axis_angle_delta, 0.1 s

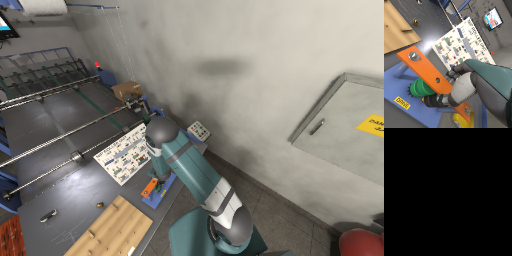R 462 243 161, 11 -12 -99, 74 67 0, 38, tips 15 18 124, 24 71 125, 6 72 125. Base. Camera 18 146 993, 68 -24 -69, -33 -94 0

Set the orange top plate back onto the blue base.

position: 0.0 0.0 -0.5; rotation: 0.35 -0.92 -0.16 0.1; gripper: 2.3; thumb: 0.2 2.6 -0.7; index: -0.1 -1.3 -0.3; middle: -0.1 -1.2 -0.4
base: 0.0 0.0 0.0
